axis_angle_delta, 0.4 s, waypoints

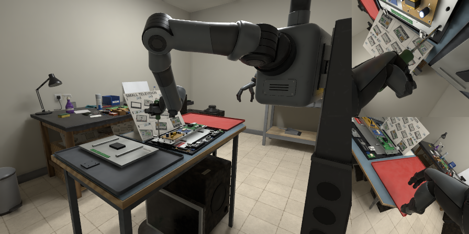R 469 -516 184, 0 0 -100, 84 54 0, 63, tips 16 7 123, 27 86 125, 6 86 125, -16 86 121. L 646 243 179, 73 65 -21, -54 74 39, 0, tips 23 -35 94, 25 -42 68, 6 -42 67, -13 -40 61. Base. Camera -165 803 370, 70 -68 -22, -70 -72 -1

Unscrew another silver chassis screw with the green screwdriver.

right position: 0.0 0.0 0.0; gripper: 6.2; thumb: 0.0 0.1 0.0; index: 0.0 -0.1 0.0; middle: 0.0 0.1 0.0; ring: 0.0 0.0 0.0
left position: 1.0 -1.7 0.0; rotation: -0.02 -0.01 -1.00 17.7; thumb: 0.0 -0.1 -0.1; index: 0.0 0.1 -0.2; middle: 0.0 0.0 -0.6; ring: 0.0 -0.1 -0.1
base: 0.0 0.0 0.0
